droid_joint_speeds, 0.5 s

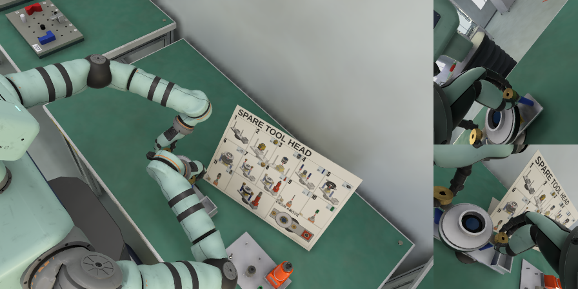R joints 48 32 -60 117 62 -123 125, 424 -63 134, -1 2 -100, 99 -12 -1, 19, tips 13 23 105, 21 55 105, 5 54 105. L joints 76 23 -76 65 153 -129 -84, 423 62 134, 0 -1 -100, 99 -12 0, 19, tips 12 -22 105, 20 -55 105, 6 -54 106. Torso joints 320. Base. Camera 88 -429 1080, 42 36 -83, 75 -65 10

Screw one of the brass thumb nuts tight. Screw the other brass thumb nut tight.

[-0.08, -0.24, 0.12, -0.14, 0.28, -0.69, 0.69, 0.94, 0.000, 0.000, 0.000, 0.000, 0.000, 0.000, 0.000, 0.000, 0.000, 0.05, -0.09, -0.06, -0.01, 0.03, -0.27, -0.21, 0.95, 0.000, 0.000, 0.000, 0.000, 0.000, 0.000, 0.000, 0.000, 0.000, 0.000, 0.000, 0.000, 0.000]
